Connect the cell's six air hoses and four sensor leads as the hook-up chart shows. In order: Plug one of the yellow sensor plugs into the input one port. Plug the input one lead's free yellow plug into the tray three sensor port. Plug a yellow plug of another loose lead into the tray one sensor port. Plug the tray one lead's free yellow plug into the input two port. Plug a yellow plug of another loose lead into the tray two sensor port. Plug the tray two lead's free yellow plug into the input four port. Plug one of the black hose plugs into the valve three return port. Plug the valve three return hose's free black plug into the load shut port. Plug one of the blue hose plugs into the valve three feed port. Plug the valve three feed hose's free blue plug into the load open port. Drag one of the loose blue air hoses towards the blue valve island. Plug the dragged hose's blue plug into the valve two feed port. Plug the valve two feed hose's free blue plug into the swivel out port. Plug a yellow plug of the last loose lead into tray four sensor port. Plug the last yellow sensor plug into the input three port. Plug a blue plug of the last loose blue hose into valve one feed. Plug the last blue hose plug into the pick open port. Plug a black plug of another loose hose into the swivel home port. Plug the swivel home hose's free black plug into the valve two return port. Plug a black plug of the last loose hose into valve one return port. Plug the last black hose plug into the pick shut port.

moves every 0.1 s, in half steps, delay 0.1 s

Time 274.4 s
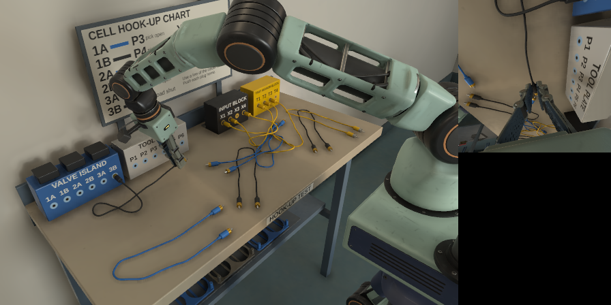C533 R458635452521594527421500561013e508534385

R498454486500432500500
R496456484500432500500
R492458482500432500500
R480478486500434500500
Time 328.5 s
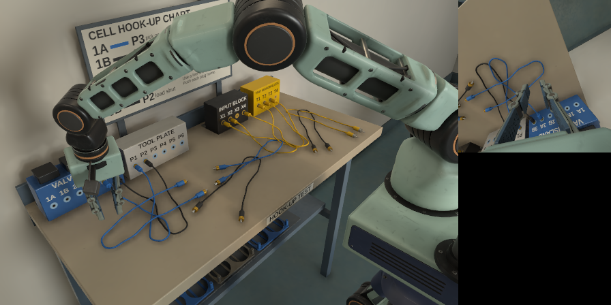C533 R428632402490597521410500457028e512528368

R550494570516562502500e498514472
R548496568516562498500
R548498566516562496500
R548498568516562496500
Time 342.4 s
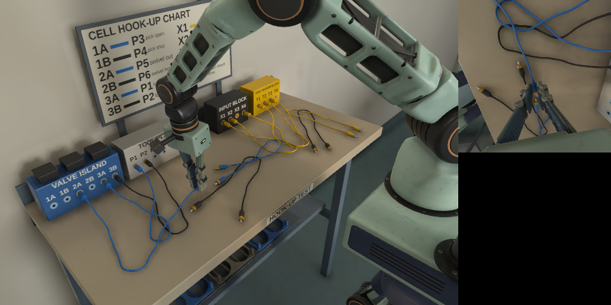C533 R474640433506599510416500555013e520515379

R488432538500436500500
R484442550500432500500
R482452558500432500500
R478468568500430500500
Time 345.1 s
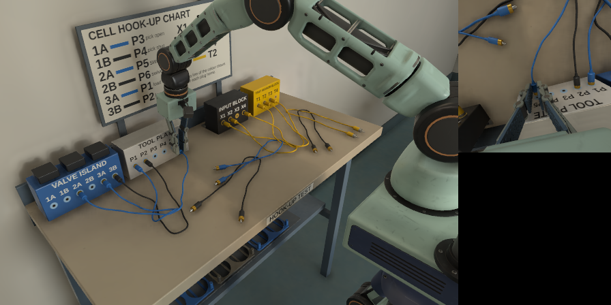C533 R457640475492599509428500430013e520529417

R490502510
R488502512
R486502514
R484502516
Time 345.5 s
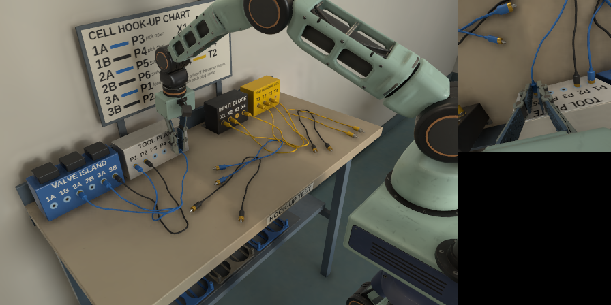C533 R456640476493599508428500431013e520531418

R482502518
R480502520
R482502516
R482502518
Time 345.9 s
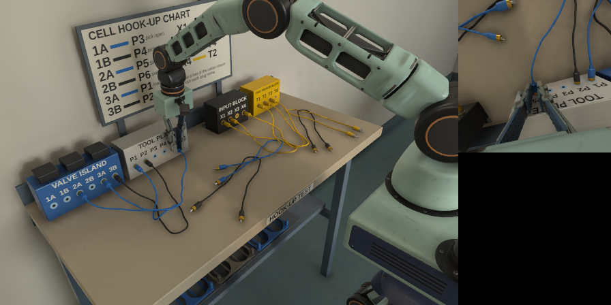C533 R455640477494600507428500431013e519533420

R480502520
R478502520
R496504502500500500500
hold
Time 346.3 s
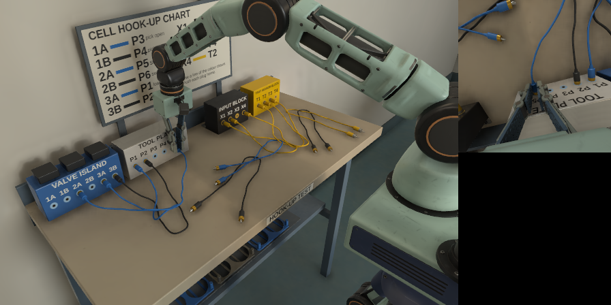C533 R455640477495600506428501431013e518535420

hold
hold
R496504504
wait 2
R498504502
R500504500
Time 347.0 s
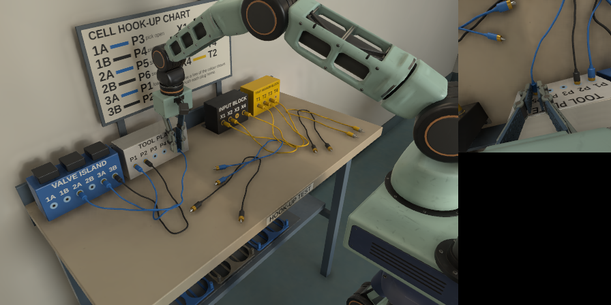C533 R455640477495600506428501431013e519534420

hold
hold
hold
R500504500500500500512
hold
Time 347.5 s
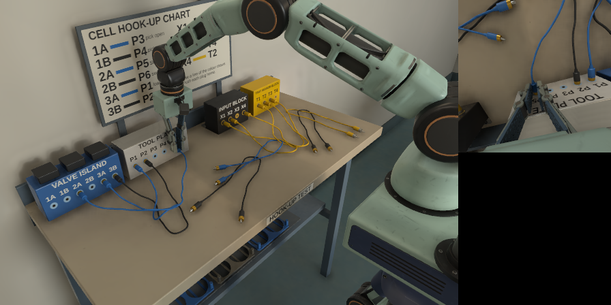C533 R455640477494600507428500431013e519533420

hold
hold
R502492498
R506476494
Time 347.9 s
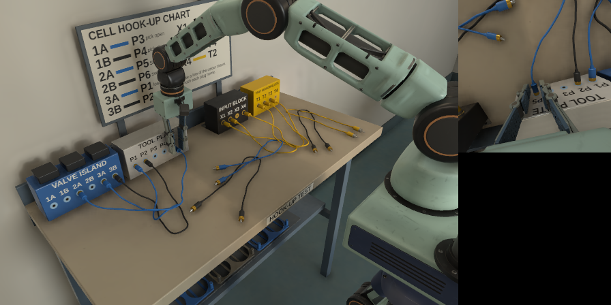C533 R455641477494600507428500431025e519533420

R518460494500498500500
R544446496500496500500
R572446504500486500503
R598462514502466502500
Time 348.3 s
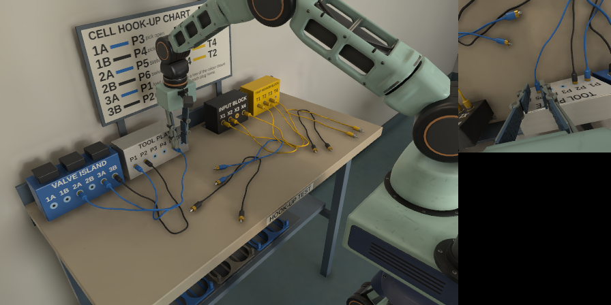C533 R460633476494600507429500430025e523525418

R608482520502450502500
R602494522502440502500
R594498524500434504500
R592500524500434504500
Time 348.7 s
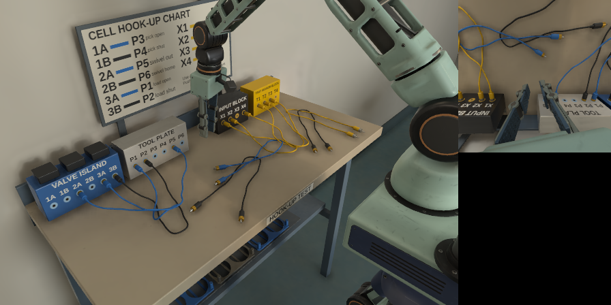C533 R482627480489599506457501410028e539510421

R592500524500434504500
R592502522500432506500
R592502524498432506500
R590502522498434504500
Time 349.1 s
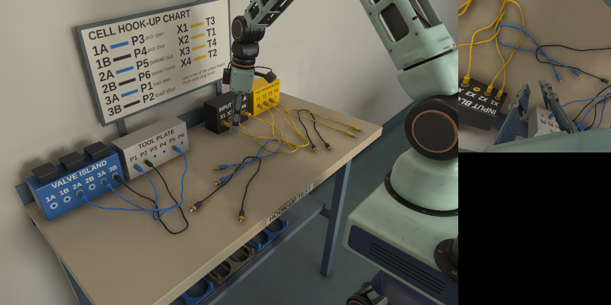C533 R502628485484599500506501400028e556505430

R590502522496434504500
R592502522496432506500
R590502524496434506500
R590502522496434504500e544516530
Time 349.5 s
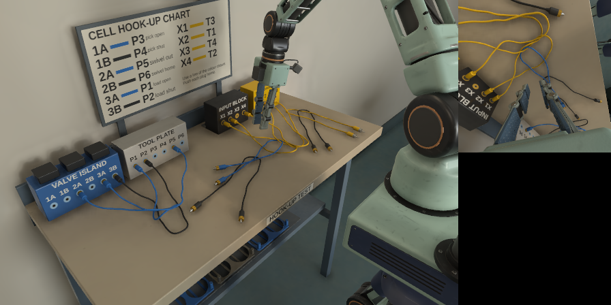C533 R522628490483598489554500416028e571506438

R590502522496434502500
R590502522496434502500
R592502522494434502500
R592502522494434502500
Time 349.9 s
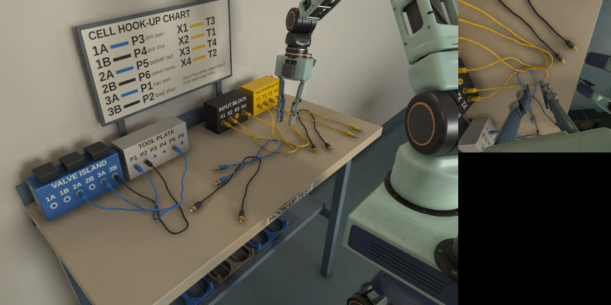C533 R545628495490597477591500459028e583511446

R590502522494434500500
R590502522494434500500
R588502520494436500500e536524520
R578502518496444498500e548524518
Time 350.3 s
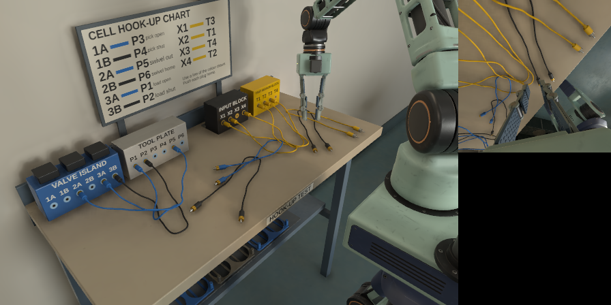C533 R563628499501596471600500502028e589515450

R566504514496452498500e578536520
R562504514496456498500e608556524
R562506518496464498500e616576522
R560506518498466498500e618598520
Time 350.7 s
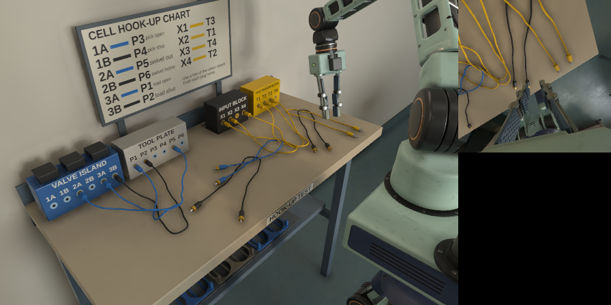C533 R578629502514594470592499539028e606524454

R556508516498472500500e610616514
R548512514500480500500e588618510
R538520510500488498500e562622508
R530522508500492498500e546634506
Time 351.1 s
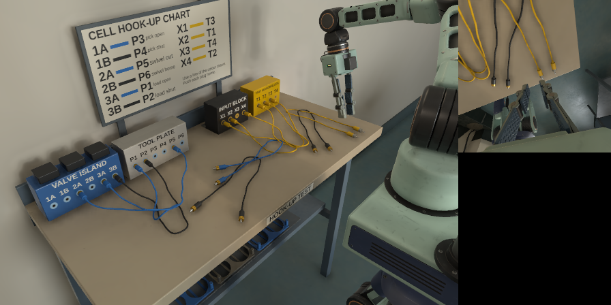C533 R591631506520594472582500557028e629547457

R520526506e524610504
R508528500e506570504
Re498534504
R496506498500498498500
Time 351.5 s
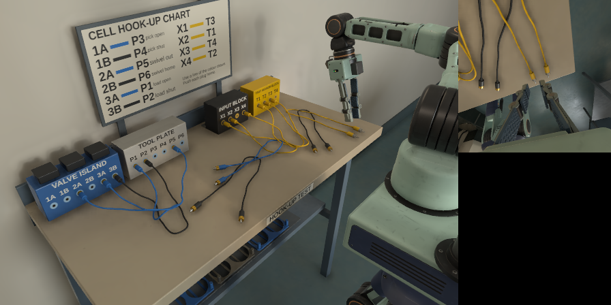C533 R596636507521594473580500560028e636569457

hold
hold
hold
R500502500500500500497
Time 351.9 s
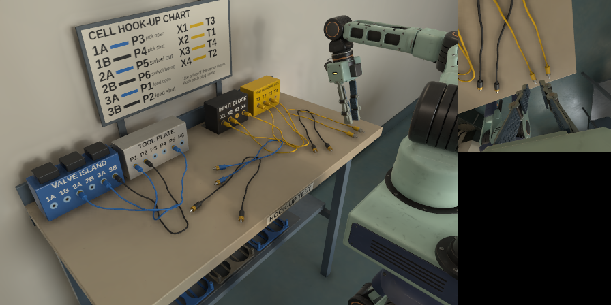C533 R596636507522594473580499561028e636571458

R502504500500500500497
R502502500500500500497
Re496544502
hold
hold
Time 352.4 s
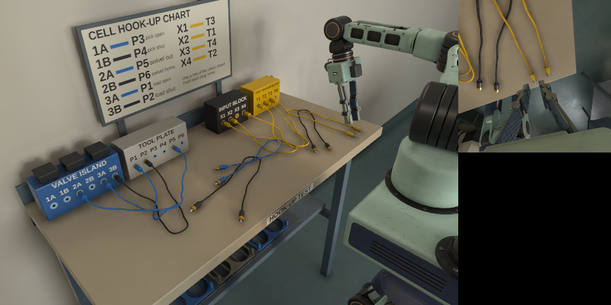C533 R596637507522594473580499561025e636571458

hold
hold
R500500500500500500506
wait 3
R500492500500500500497
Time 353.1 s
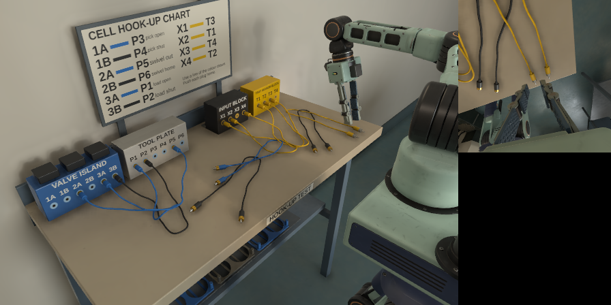C533 R596637507522594473580499561031e636571458

R500478500
R498462500e498510502
R498454498498500502500e496510504
R500458498e498484500
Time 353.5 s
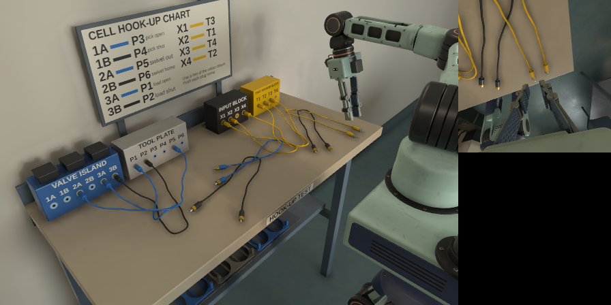C533 R596632507522594473580499561028e636571458

R500466500e498472500
R500478500e498482500
hold
hold
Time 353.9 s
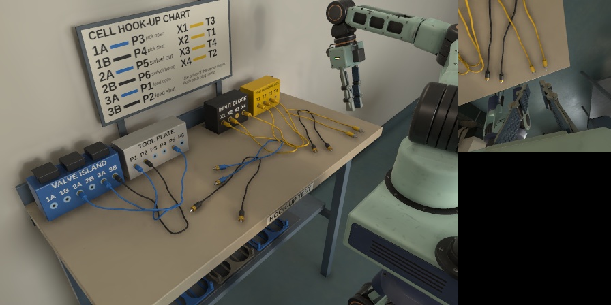C533 R596624507521594472580500560028e635567458

hold
hold
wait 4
R502502502500510500500e500490500
R500506502500522500500e500478498
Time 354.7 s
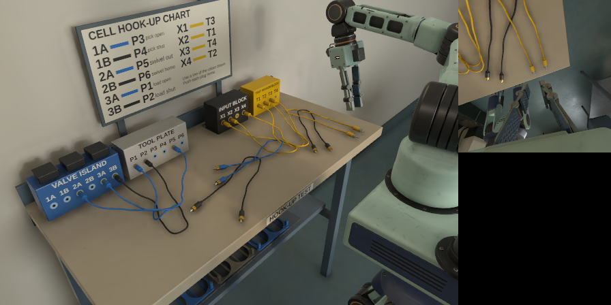C533 R596625507521594472580500560028e635567458

R500506502500538500500e500470498
R500504500500550500500e502466496
R498504500500560500500e506452488
R498504498500564500500
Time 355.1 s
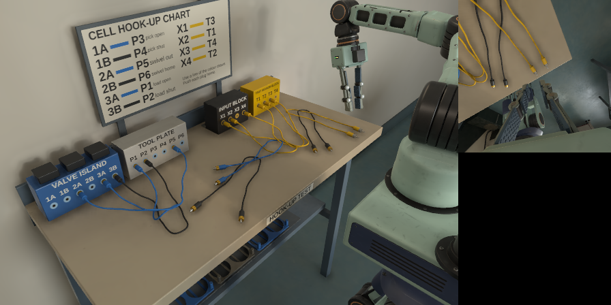C533 R596626507513594467593500537028e635561457

R498502500500568500500
R498504500500568500500
R498504500500570500500
R498502500500568500500
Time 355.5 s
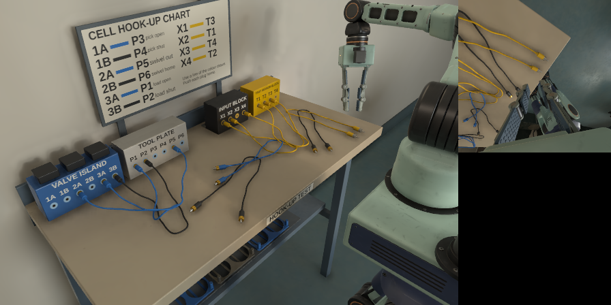C533 R595627507496594465599499487028e639557454

R500504502500568500500
R498504502500568500500
R498504500500570500500e544498462
R500502500502568500500
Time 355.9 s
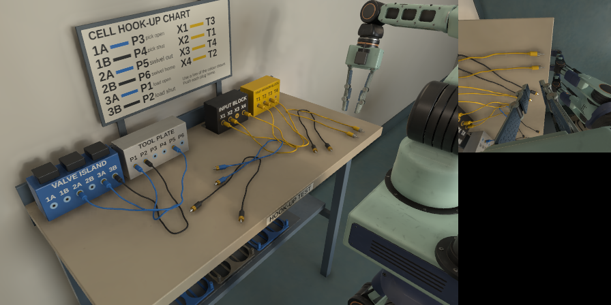C533 R595628507480594472580499439028e647555448

R500504502500568500500
R498504502500568500500e536486458
R498504502500568500500
R500502500500568500500
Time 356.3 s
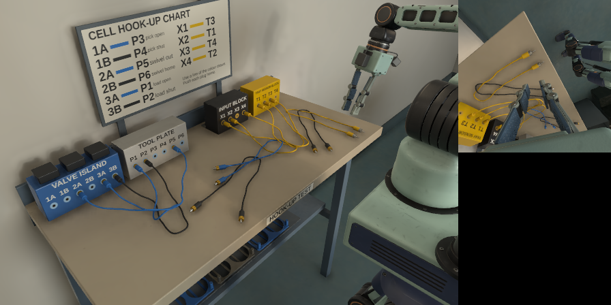C533 R595629508469594486539499408028e655553439

R500502500500570500500e526472456
R500504502500570500500
R502504502500568500500
R502504502500568500500
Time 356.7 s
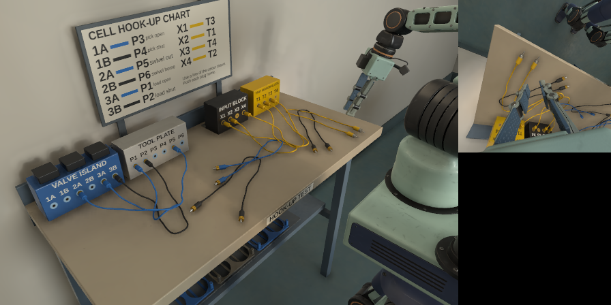C533 R595629508467594504487500401028e660546430

R500504502500568500500e492448476
R500504500500568500500
R502504500500568500500
R502504502500570500500e456428498
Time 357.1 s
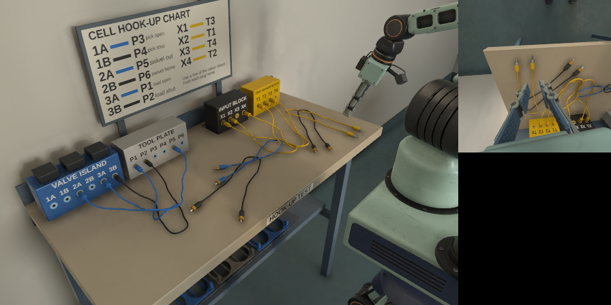C533 R595630508474594520440500420028e658534425

R500504500500568500500
R500504500500568500500
R502504500500568500500e424438516
R502504500500568500500
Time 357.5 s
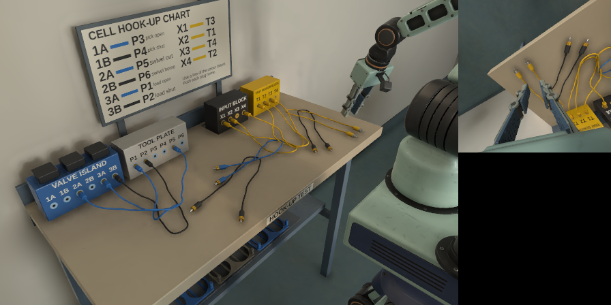C533 R595631509490594532406501467028e641514427

R502504500498570500500e426460524
R502502500498570498500e434474526
R502504500500570498500
R502504500500570498500e448494528
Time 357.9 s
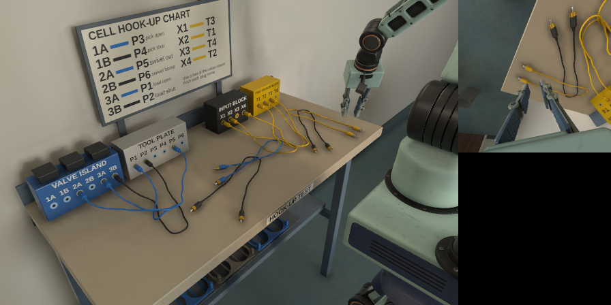C533 R595632509505594533401501513028e630508431

R502504500500570500500
R502504498500568500500
R500502498500568498500e464512532
R500504498500570498500
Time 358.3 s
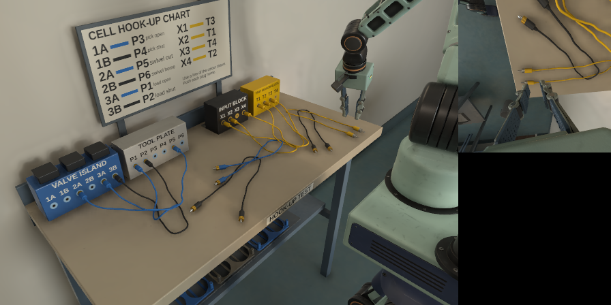C533 R596633509521594527420501560028e619508437

R502506498500568498500
R500504500500566500500e474522530
R500504500500566500500
R500504498500568498500e482526530
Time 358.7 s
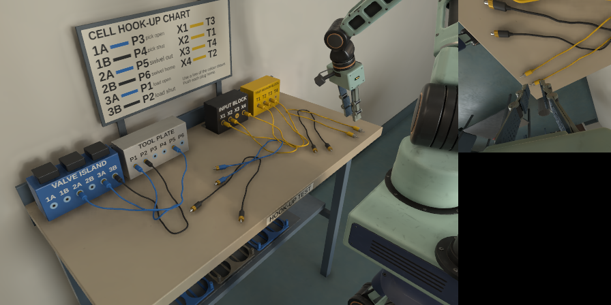C533 R596634508532594512462501593028e612512444

R498504498500570498500
R500504498500566498500
R500504498502566500500e490526522
R500504500502566500500
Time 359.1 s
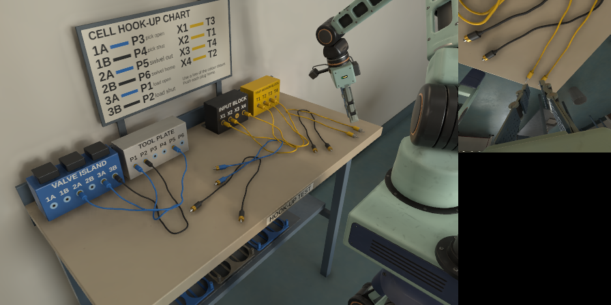C533 R596635508535594493520501598028e608519451

R500506500500564500500
R498506500500554500500
R498502500500530500500e502514508
R500500498500510498500
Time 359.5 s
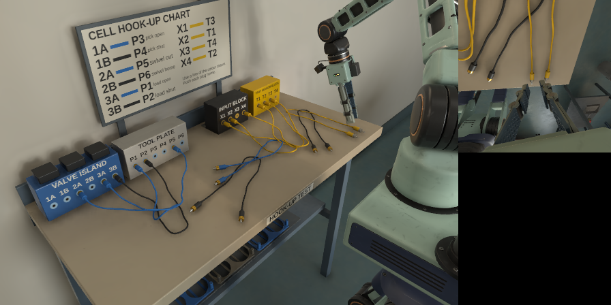C533 R595636508529594480557500582028e607523454

hold
hold
R502500500500514500500
R500502500500528502500
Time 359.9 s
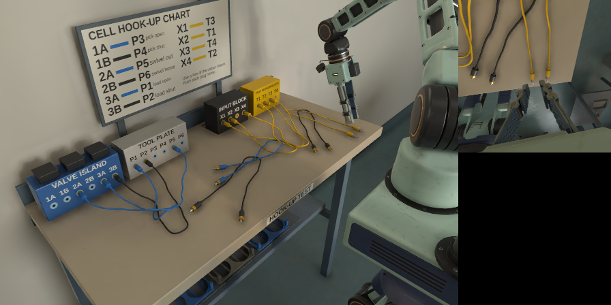C533 R595636507528593479561500579028e607524455

R500506500500528502500
R500506500500520500500
hold
hold
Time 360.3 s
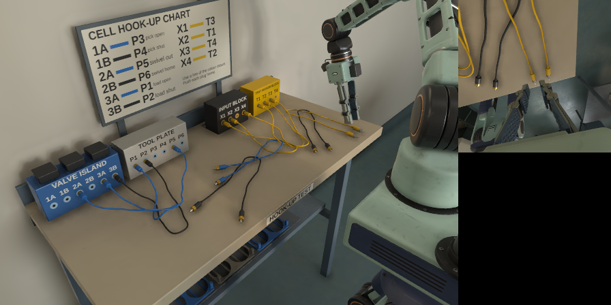C533 R596636507523594474575500566028e607526456

hold
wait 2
R500500498
hold
hold
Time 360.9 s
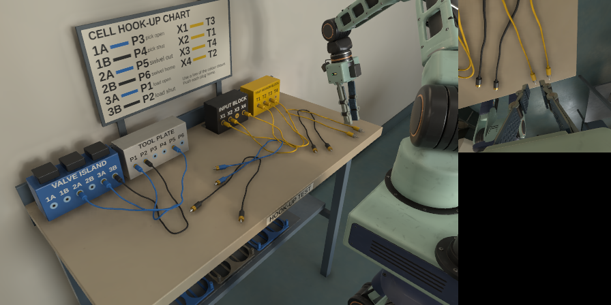C533 R595637507523594474575500566028e607526456

hold
R500516500500502500497
R500532498e488508508
R498544498502500500500e484512512
R498544500e484514512
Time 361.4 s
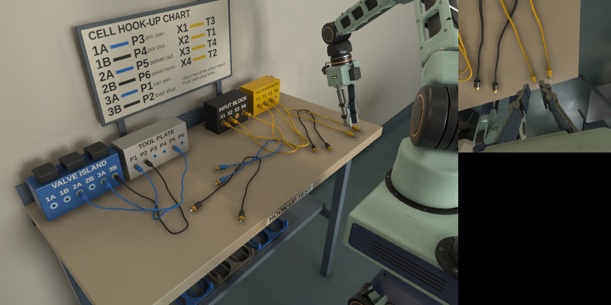C533 R596640507523594473576500565025e606527457

R500538500e484514510
R500528502e486510508
R500516500
hold
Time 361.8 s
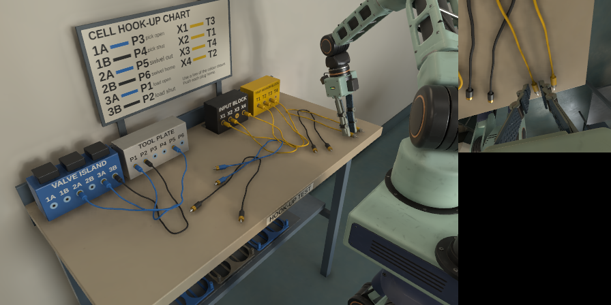C533 R595649507523594474575500566025e603530459

hold
hold
R500504500500500500490
R500504500500500500490
R500504500500500500490
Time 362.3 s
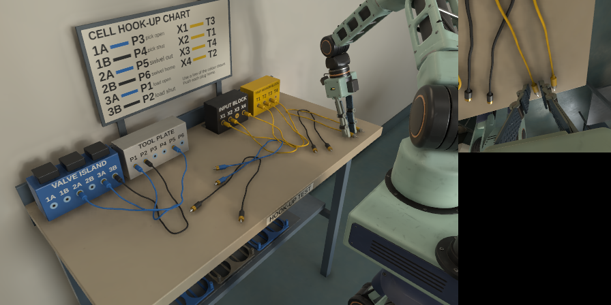C533 R595649507523594475575499566021e603530459

R502502500500500500484
hold
R500502500
hold
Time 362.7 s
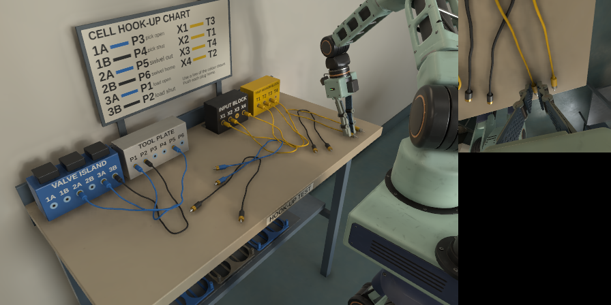C533 R595649507523594475576499566013e603530459

hold
hold
hold
hold
hold
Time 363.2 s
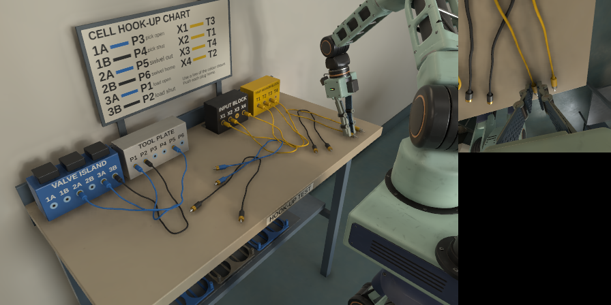C533 R595649507523594475576499566013e603530459

hold
hold
hold
R500482500
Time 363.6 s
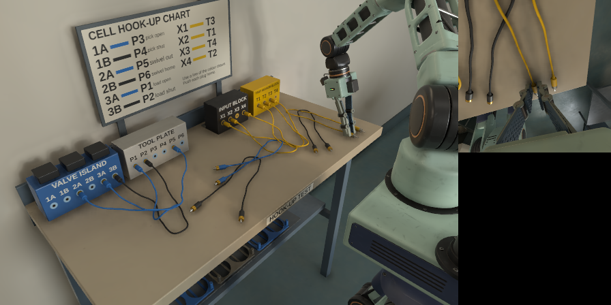C533 R595649507523594475576499566013e603530459

R500460502500496500500
R494438508500482500500
R488426514500464500500
R482432518498448500500e490464478
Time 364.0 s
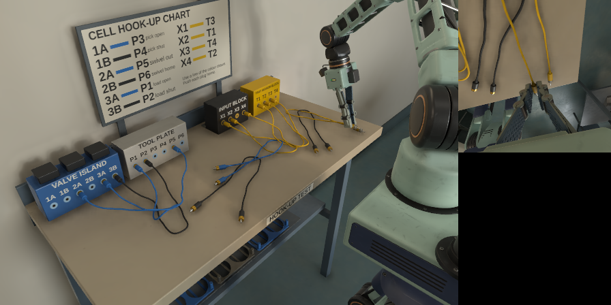C533 R594639508525594477569499573013e602525456

R482444520498438498500e492470480
R482456522500434498500e492472482
R478458528500432500500e494472478
R476458528500432500500e498474478
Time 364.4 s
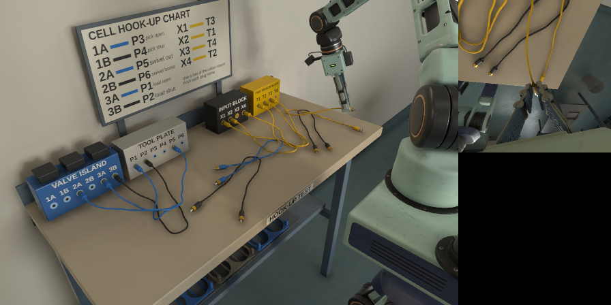C533 R590627513534594491528499596013e600517452

R476462528500434500500
R474462530500432500500
R472466530500434502500
R472468532500434502500e516484484
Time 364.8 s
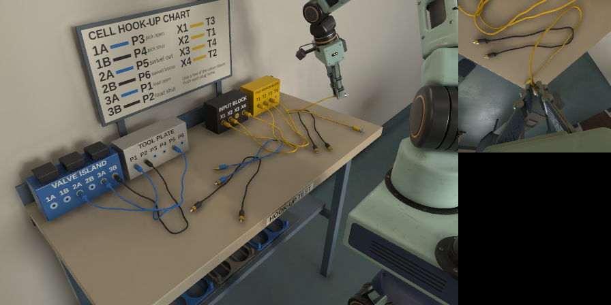C533 R585618519534594509477500597013e599512447

R470472534500432500500e520490488
R466478536500432500500
R464484538500434500500
R466492540500434500500
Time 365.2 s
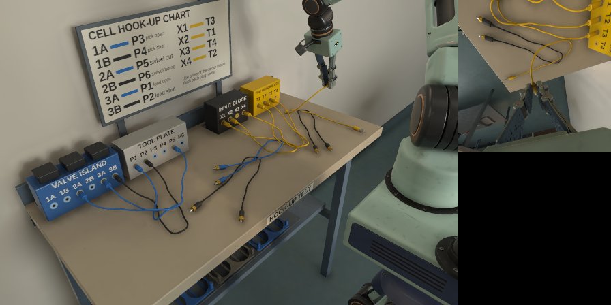C533 R578613527526594524432500573013e603509444

R464500540500432502500e530516510
R464508540500432502500e536526514
R466516540500432502500e534534518
R466524536502432500500e534538522
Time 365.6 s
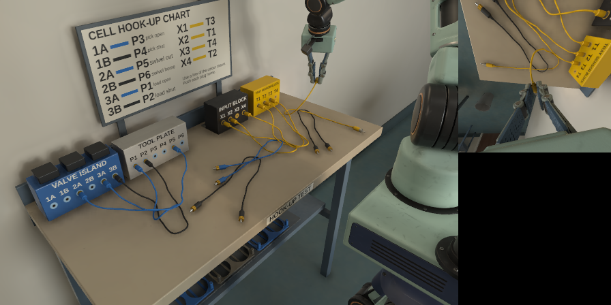C533 R570613536511594532405501530013e608513446

R468528534502430500500e536546526
R470532532500432502500e536556528
R472532532500434502500e534564530
R470536530502432500500e530574532
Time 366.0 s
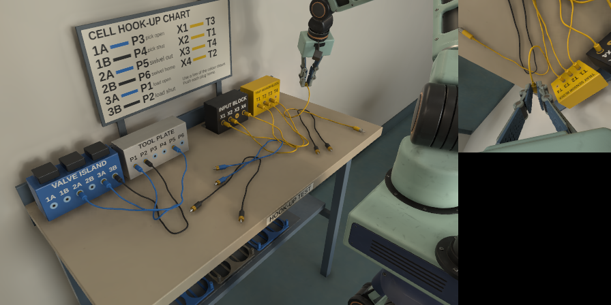C533 R563620543493594533402500479013e615523452

R470538530502434500500
R466548536502440500500
R460554542502452500500
R462558540502472500500
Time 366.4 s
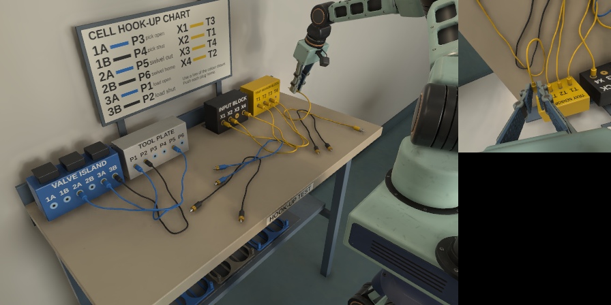C533 R556629551479594526422500437013e618541460

R468552532502490500500
R478540524
R486528516
R494514508
